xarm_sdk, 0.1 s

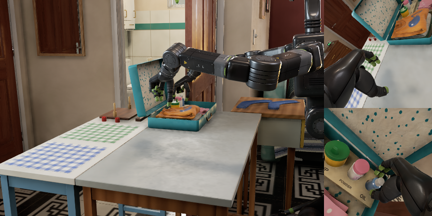R 666 -227 69, 0 0 -100, 99 15 0, 40, tips 15 19 124, 24 74 125, 6 74 126, -10 40 62, -21 39 58. L 553 376 183, 8 -8 -99, -72 68 -11, 67, tips 15 -6 124, 23 -88 126, 6 -88 125, -10 -40 66, -21 -39 59. Base. Camera 92 1668 460, 33 -92 -22, -94 -34 -2
right.set_servo_cartesian([666.1, -226.8, 69.0, 179.9, 0.1, 98.4])
right.set_gripper_position(356)
right.move_thumb(14.6, 19.1, 124.3)
right.move_index(24.1, 74.3, 125.5)
right.move_middle(5.8, 74.4, 125.9)
right.move_ring(-9.8, 40.3, 62.1)
right.move_little(-21.3, 39.4, 58.2)
left.set_servo_cartesian([553.2, 375.6, 182.7, -173.8, -0.1, -133.5])
left.set_gripper_position(592)
left.move_thumb(15.3, -5.9, 124.4)
left.move_index(23.5, -87.6, 125.6)
left.move_middle(6.5, -87.8, 125.4)
left.move_ring(-10.0, -39.9, 66.0)
left.move_little(-21.4, -38.5, 59.1)
base.move(0.0, 0.0, 0.0)

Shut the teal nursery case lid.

right.set_servo_cartesian([666.1, -226.3, 69.9, 179.9, 0.1, 98.4])
right.set_gripper_position(352)
right.move_thumb(14.5, 19.7, 124.3)
right.move_index(24.1, 74.4, 125.5)
right.move_middle(5.7, 74.5, 125.8)
right.move_ring(-9.8, 40.3, 64.1)
right.move_little(-20.9, 39.6, 58.5)
left.set_servo_cartesian([553.1, 375.7, 182.6, -173.8, -0.1, -133.5])
left.set_gripper_position(591)
left.move_thumb(15.4, -6.4, 124.3)
left.move_index(23.5, -87.1, 125.6)
left.move_middle(6.4, -87.3, 125.4)
left.move_ring(-10.1, -39.8, 66.0)
left.move_little(-20.6, -38.7, 58.8)
base.move(-0.2, -0.1, 0.0)
